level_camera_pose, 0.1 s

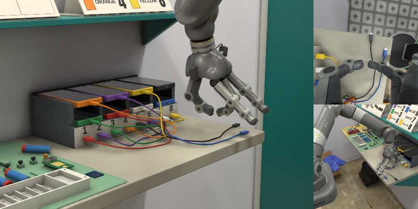R 150 305 1261, 20 96 18, 78 -5 -63, 10, tips 0 -18 158, 30 125 157, 0 15 160, -30 124 157. Camera 352, 0 22 98, 100 1 0
R537576565520596518578495437010t500500500i500500500m500500500r500500500

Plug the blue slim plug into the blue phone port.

R539578566522596517573495432010r500501500
